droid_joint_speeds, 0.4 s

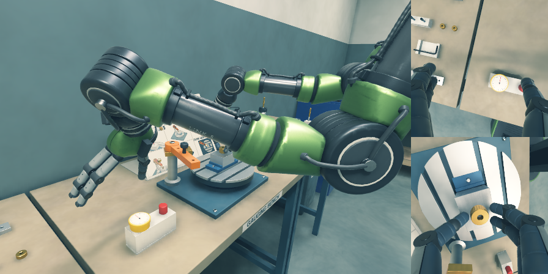R joints -34 36 58 -18 -69 -142, 610 113 136, -17 1 -99, -99 3 17, 32, tips 0 -25 146, 12 24 147, -12 24 147. L joints 45 14 96 41 -106 63, 510 535 181, 37 22 -90, 26 -96 -13, 126, tips 0 75 145, 12 -74 147, -12 -74 147. Torso joints 801. Base. Camera 72 688 427, 70 -64 -31, -66 -75 3

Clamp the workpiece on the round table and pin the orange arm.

[-0.01, 0.01, -0.01, -0.08, -0.06, 0.17, 0.85, 0.000, -0.008, 0.000, 0.000, -0.001, -0.002, 0.000, 0.007, -0.002, 0.00, 0.00, 0.00, 0.00, 0.00, 0.00, 0.00, 0.000, 0.000, 0.000, 0.000, 0.000, 0.000, 0.000, 0.000, 0.000, 0.000, 0.000, 0.000, 0.000]
